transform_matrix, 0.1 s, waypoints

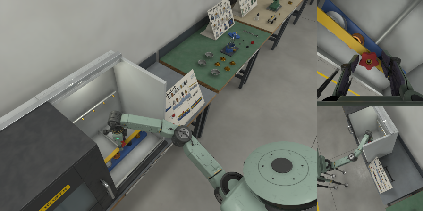R 846 211 130, 0 0 -100, 77 -64 0, 58. Base. Camera 193 490 1283, 48 -43 -76, -67 -74 0
matrix: 0.639 0.769 -0.001 0.846 0.769 -0.639 0.001 0.211 0.000 -0.001 -1.000 0.130; gripper: 0.058
base: 0.000 0.000 0.000

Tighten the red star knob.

matrix: 0.439 0.898 -0.001 0.846 0.898 -0.439 0.001 0.212 0.000 -0.001 -1.000 0.129; gripper: 0.018
